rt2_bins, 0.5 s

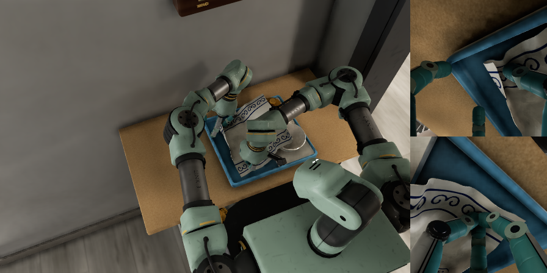R 390 -33 25, 14 1 -99, -17 99 -2, 0, tips 0 -6 148, 5 3 148, -5 3 149. L 569 26 36, 0 34 -94, 0 -94 -34, 71, tips 0 41 146, 39 -22 147, -39 -22 146. Base. Camera -74 246 1006, 53 -15 -84, -35 -94 -5

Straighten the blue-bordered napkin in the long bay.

0 128 128 128 128 128 128 228 128 128 128 128 128 128 128 128 128 129 121 129 128 128 128 108 128 131 128 128 128 128 128 128 128 128 128 128
